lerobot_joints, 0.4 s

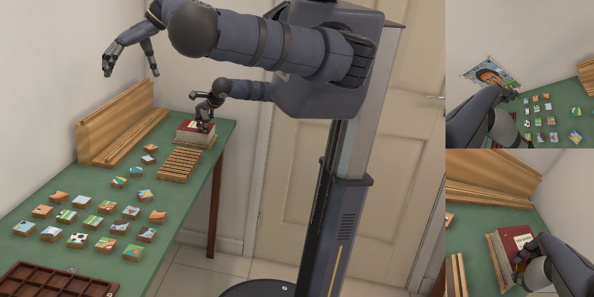R joints -37 24 15 129 -8 -85 75, 266 -443 856, 0 0 -100, 32 -95 0, 6, tips 11 30 125, 19 57 125, 6 44 74, -10 40 66, -21 40 59. L joints 99 16 -85 106 64 -94 88, 509 -29 1182, 0 0 -100, -100 0 0, 96, tips 15 12 123, 21 -106 124, 4 -106 125, -13 -107 122, -28 -104 102. Torso joints 794. Base. Camera 466 1025 1470, -18 -89 -42, -98 15 8
{"right_j1.pos": -36.6, "right_j2.pos": 23.8, "right_j3.pos": 14.9, "right_j4.pos": 129.3, "right_j5.pos": -7.9, "right_j6.pos": -84.9, "right_j7.pos": 75.4, "right_grip.pos": 6, "right_thumb_x.pos": 11.4, "right_thumb_y.pos": 30.0, "right_thumb_z.pos": 124.5, "right_index_x.pos": 19.4, "right_index_y.pos": 57.3, "right_index_z.pos": 124.8, "right_middle_x.pos": 6.4, "right_middle_y.pos": 44.3, "right_middle_z.pos": 73.9, "right_ring_x.pos": -10.0, "right_ring_y.pos": 40.4, "right_ring_z.pos": 65.6, "right_little_x.pos": -21.2, "right_little_y.pos": 39.9, "right_little_z.pos": 58.5, "left_j1.pos": 99.4, "left_j2.pos": 15.6, "left_j3.pos": -85.2, "left_j4.pos": 105.7, "left_j5.pos": 63.6, "left_j6.pos": -94.2, "left_j7.pos": 88.0, "left_grip.pos": 100, "left_thumb_x.pos": 15.0, "left_thumb_y.pos": 12.0, "left_thumb_z.pos": 123.1, "left_index_x.pos": 21.1, "left_index_y.pos": -105.6, "left_index_z.pos": 124.2, "left_middle_x.pos": 4.0, "left_middle_y.pos": -106.2, "left_middle_z.pos": 125.3, "left_ring_x.pos": -12.6, "left_ring_y.pos": -106.9, "left_ring_z.pos": 121.5, "left_little_x.pos": -28.2, "left_little_y.pos": -104.4, "left_little_z.pos": 102.2, "t1.pos": 794.3, "forward.pos": 0.0, "left.pos": 0.0, "turn_left.pos": 0.0}

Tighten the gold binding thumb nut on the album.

{"right_j1.pos": -36.9, "right_j2.pos": 23.7, "right_j3.pos": 15.2, "right_j4.pos": 129.3, "right_j5.pos": -7.9, "right_j6.pos": -84.9, "right_j7.pos": 75.4, "right_grip.pos": 13, "right_thumb_x.pos": 16.8, "right_thumb_y.pos": 25.6, "right_thumb_z.pos": 125.0, "right_index_x.pos": 14.9, "right_index_y.pos": 64.3, "right_index_z.pos": 125.6, "right_middle_x.pos": 6.4, "right_middle_y.pos": 44.2, "right_middle_z.pos": 73.4, "right_ring_x.pos": -10.1, "right_ring_y.pos": 40.5, "right_ring_z.pos": 64.7, "right_little_x.pos": -21.7, "right_little_y.pos": 39.9, "right_little_z.pos": 58.6, "left_j1.pos": 99.4, "left_j2.pos": 15.6, "left_j3.pos": -85.1, "left_j4.pos": 105.8, "left_j5.pos": 63.7, "left_j6.pos": -94.3, "left_j7.pos": 88.1, "left_grip.pos": 100, "left_thumb_x.pos": 15.0, "left_thumb_y.pos": 12.0, "left_thumb_z.pos": 123.1, "left_index_x.pos": 21.1, "left_index_y.pos": -105.6, "left_index_z.pos": 124.2, "left_middle_x.pos": 4.0, "left_middle_y.pos": -106.2, "left_middle_z.pos": 125.3, "left_ring_x.pos": -12.6, "left_ring_y.pos": -106.9, "left_ring_z.pos": 121.5, "left_little_x.pos": -28.2, "left_little_y.pos": -104.3, "left_little_z.pos": 102.2, "t1.pos": 794.3, "forward.pos": -0.1, "left.pos": -0.1, "turn_left.pos": 0.0}
